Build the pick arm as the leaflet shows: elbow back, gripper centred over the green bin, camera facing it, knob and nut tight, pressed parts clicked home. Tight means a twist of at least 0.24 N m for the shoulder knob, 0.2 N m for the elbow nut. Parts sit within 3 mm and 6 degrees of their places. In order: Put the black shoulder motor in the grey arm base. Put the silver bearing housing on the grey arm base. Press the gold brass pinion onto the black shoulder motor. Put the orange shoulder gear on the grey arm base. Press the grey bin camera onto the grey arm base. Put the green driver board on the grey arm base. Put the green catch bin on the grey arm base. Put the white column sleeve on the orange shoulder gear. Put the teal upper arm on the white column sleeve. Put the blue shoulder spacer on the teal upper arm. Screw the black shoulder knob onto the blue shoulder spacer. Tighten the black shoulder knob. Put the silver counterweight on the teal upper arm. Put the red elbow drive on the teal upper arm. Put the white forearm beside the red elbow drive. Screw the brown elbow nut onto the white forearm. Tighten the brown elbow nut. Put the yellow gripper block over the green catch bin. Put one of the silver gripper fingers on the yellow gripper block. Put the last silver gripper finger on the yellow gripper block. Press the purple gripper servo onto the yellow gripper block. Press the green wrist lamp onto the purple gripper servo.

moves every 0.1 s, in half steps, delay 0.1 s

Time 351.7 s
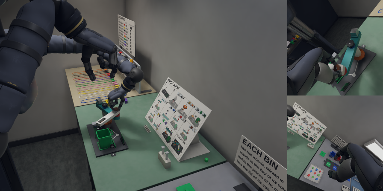C528 R473560390500600500593500537023t514521624i515574625m506543574r490540566l479539559e430564324 L467652498499600500600501502007t518468623i515436625m507455563r490457556l478458551e436580542

hold
Lt496463481i509546472
hold
L500500500500506500500
L500500500500516500500
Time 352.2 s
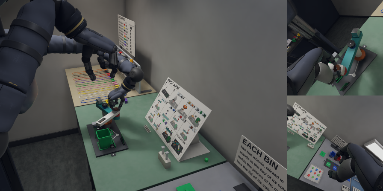C528 R473560390500600500593500537023t514521624i515574625m506543574r490540566l479539559e430564324 L467652498499600500600501505007t517468623i515436625m507455563r490457556l478458551e436580542

L500500500500524500500
L500500500500500500500
L500500500500488500500
hold
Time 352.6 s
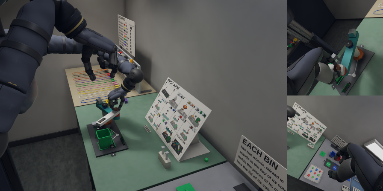C528 R473560390500600500593500537023t514521624i515574625m506543574r490540566l479539559e430564324 L467652499498600500600502502007t516468623i515435625m507455563r490457556l478458551e436580542

hold
hold
Lt500467485i508543476
Lt497484495i504522493
